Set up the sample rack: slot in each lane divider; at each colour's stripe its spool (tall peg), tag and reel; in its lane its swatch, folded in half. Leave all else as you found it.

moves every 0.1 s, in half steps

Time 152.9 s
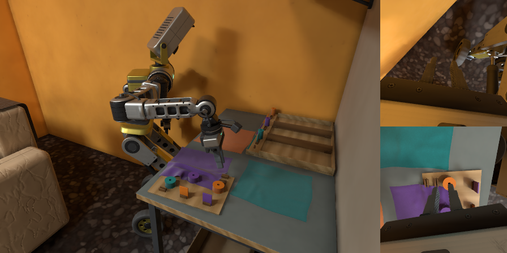C526 R525621414525597493471501404020e443576437 L454709636491599514514515402030e398617637

R455500434500532500500
R456514438500520500500
R458528442498508500500e482506505
R462534446498502500500
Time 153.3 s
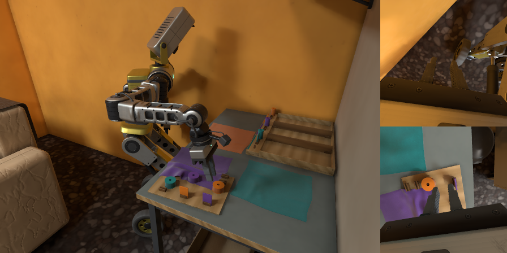C526 R516625401524597490460500409020e438576438 L454709636491599514514515402030e398617637

R464532451500502500500
R477520469
R492506490
hold
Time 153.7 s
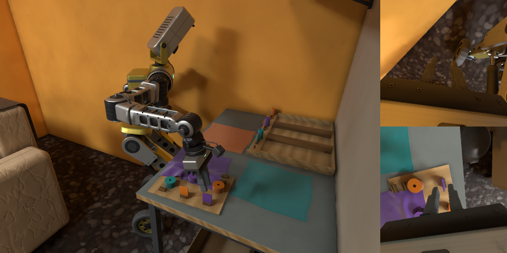C526 R512629395524597490459501409020e437577439 L454709636491599514514515402030e398617637

hold
R504516502500500500505
R506532504
R506542504500500500497
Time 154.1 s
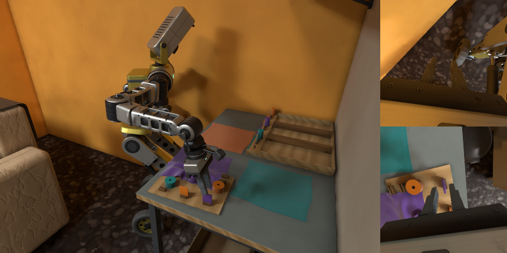C526 R513633396524597490459501409025e438577438 L454709636491599514514515402030e398617637

R506542502
R504540500
R502534500
R500520500
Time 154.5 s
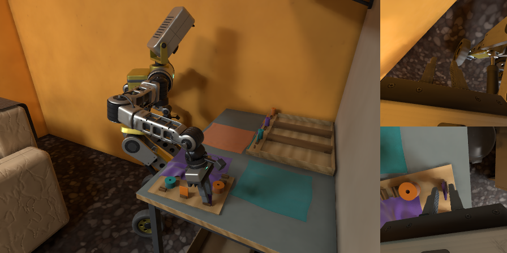C526 R513641396524597490459501409022e439577438 L454709636491599514514515402030e398617637

hold
hold
hold
R500500500498502502494
hold
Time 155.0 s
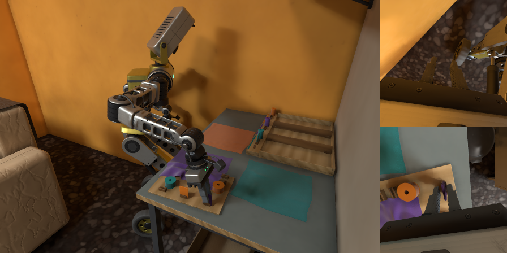C526 R513641396523597489458499409016e439577438 L454709636491599514514515402030e398617637

R500500500500500500494
hold
R500500500500500500497
hold
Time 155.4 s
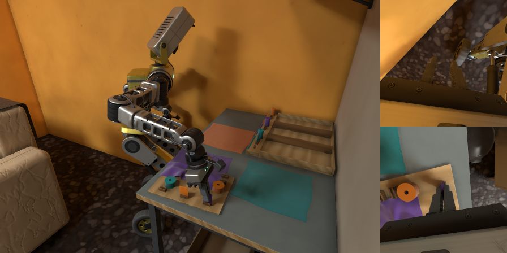C526 R513641396523597489458500409004e439577438 L454709636491599514514515402030e398617637

R500500500500500500497
hold
hold
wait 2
R500500500500500500504
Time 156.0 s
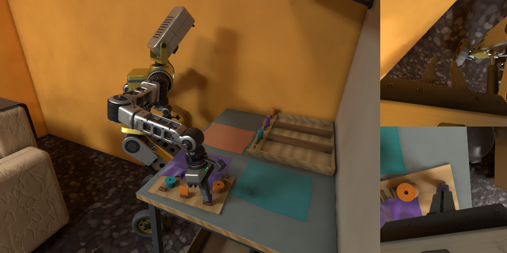C526 R513641396523597489458500409003e439577438 L454709636491599514514515402030e398617637

hold
hold
hold
hold
R500478502
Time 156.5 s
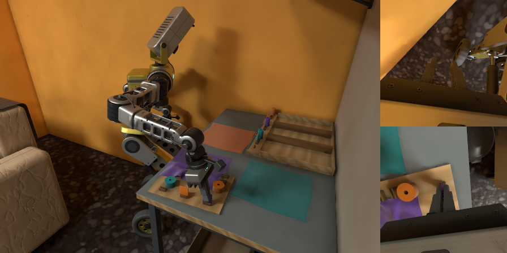C526 R513641396523597489458500409003e439577438 L454709636491599514514515402030e398617637

R502452504
R508424506e500500500
R518414513500498500500e506502498
R535440537500486500500
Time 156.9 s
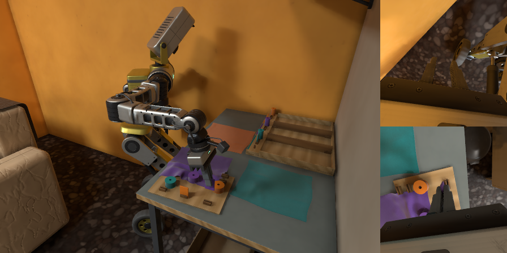C526 R516625398524597489460499409003e439577438 L454709636491599514514515402030e398617637

R550476562500472500500
R553494574502466500500
R551496576502466500500
R549494576500466500500
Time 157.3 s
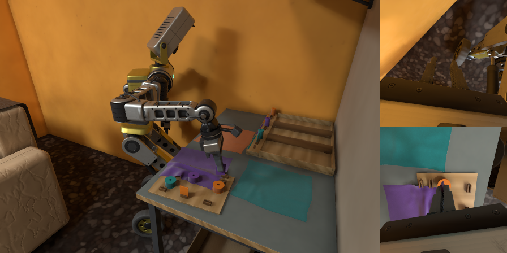C526 R527623414525597495483500401003e443577437 L454709636491599514514515402030e398617637

R549492574500466500500
R549492572502466500500
R549494570502466500500
R549494570500466500500
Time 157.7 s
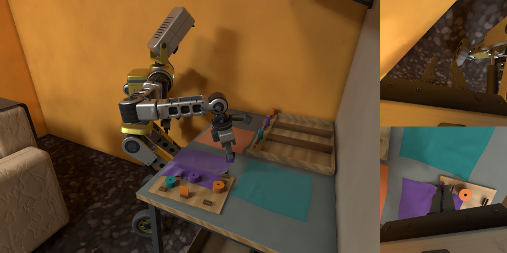C526 R537622430526597502509500400003e451577435 L454709636491599514514515402030e398617637

R547494570500466500500
R545494570500466500500
R545494570502466498500
R545496570502466498500
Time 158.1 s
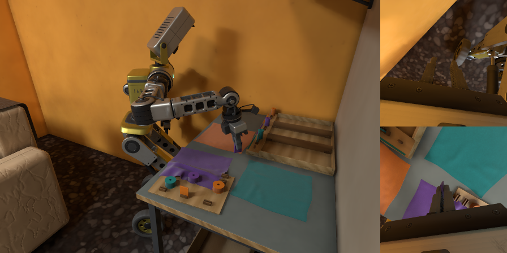C526 R547620445524597509534500406003e461578434 L454709636491599514514515402030e398617637

R547496572500466500500
R553498580500470500500
R557502586500476500500
R558504590500478500500
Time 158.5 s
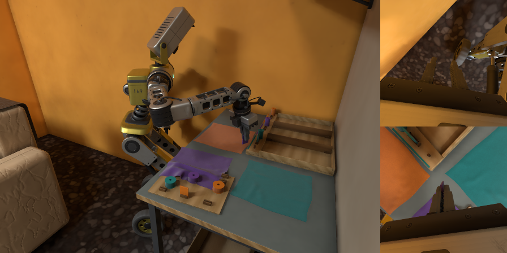C526 R558620463522597514553500415003e476580435 L454709636491599514514515402030e398617637

R558502592500476500500
R558500596500476498500e585502525
R558500596500478498500e585498533
R558502592500478498500e584500539
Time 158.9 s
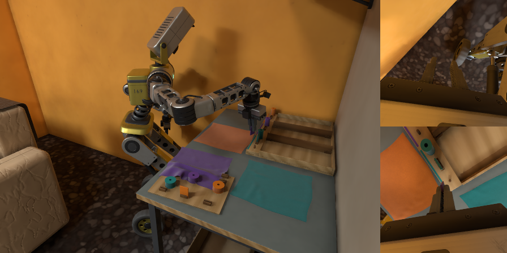C526 R571621483519597517567500425003e495581441 L454709636491599514514515402030e398617637

R558506590500478500500e584502547
R557504586500478500500
R557502586500476500500
R557502586502476498500
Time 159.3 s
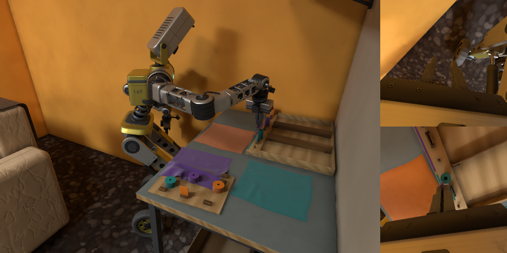C526 R583622502515597520579501438003e512582453 L454709636491599514514515402030e398617637

R558500590502476498500
R556500588500478498500
R553504584500480498500
R540518562500486498500
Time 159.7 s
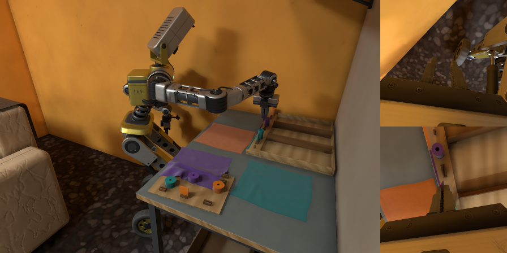C526 R595622521512597523588501452003e526582469 L454709636491599514514515402030e398617637

R528534541
R523544527
R519542523e513510527
R513526515
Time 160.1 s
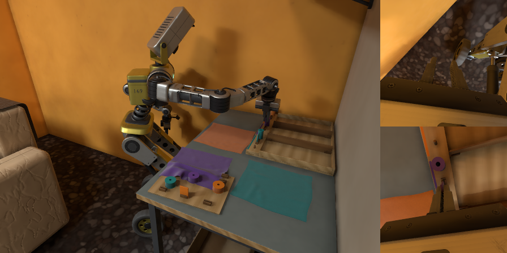C526 R599631527512596523588500453003e530585477 L454709636491599514514515402030e398617637

hold
hold
hold
hold
hold
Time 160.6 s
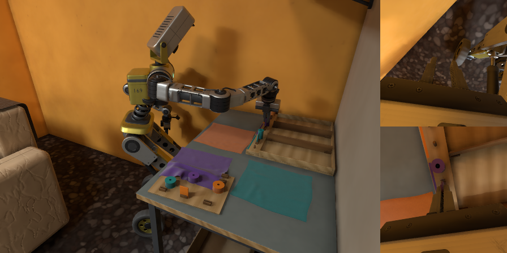C526 R600631527513596523588500453003e531585478 L454709636491599514514515402030e398617637

R498504500
R498510500
R498512498
R500510498
